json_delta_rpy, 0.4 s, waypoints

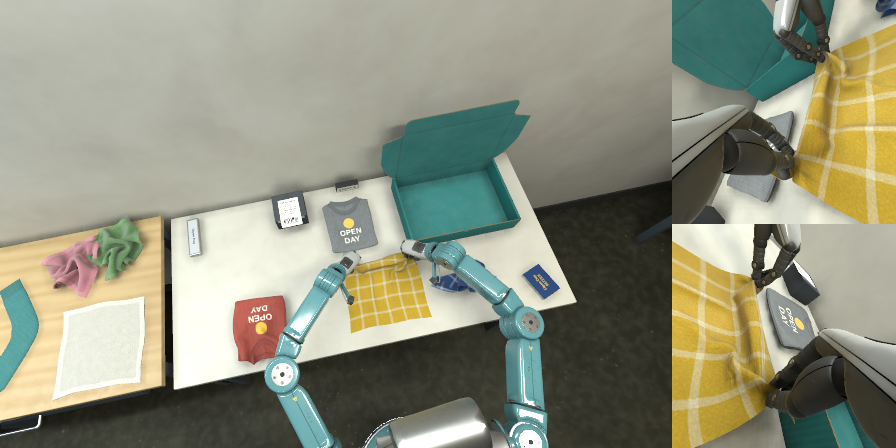R 756 -109 45, 15 -1 -99, 68 73 10, 0, tips 15 36 125, 21 50 126, 4 49 126. L 754 101 51, 19 0 -98, -69 71 -14, 0, tips 16 -55 122, 21 -66 125, 4 -46 123. Base. Camera 316 166 1344, 43 -3 -90, -18 -98 -5

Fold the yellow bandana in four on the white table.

{"right": {"position": {"x": -24.9, "y": 3.0, "z": 28.0}, "rotation": {"roll": -0.5, "pitch": -13.0, "yaw": -0.1}, "thumb": {"thumb_x": 0.9, "thumb_y": 12.3, "thumb_z": -3.7}, "index": {"index_x": -1.1, "index_y": -7.7, "index_z": -2.7}, "middle": {"middle_x": 0.3, "middle_y": -5.3, "middle_z": -2.7}}, "left": {"position": {"x": -25.1, "y": 3.2, "z": 17.6}, "rotation": {"roll": -0.5, "pitch": -11.2, "yaw": 0.0}, "thumb": {"thumb_x": 0.6, "thumb_y": -10.5, "thumb_z": -5.4}, "index": {"index_x": -0.8, "index_y": 11.3, "index_z": -3.4}, "middle": {"middle_x": 0.2, "middle_y": 1.8, "middle_z": -1.0}}, "base": {"forward": 0.0, "left": 0.2, "turn_left": 0.0}}
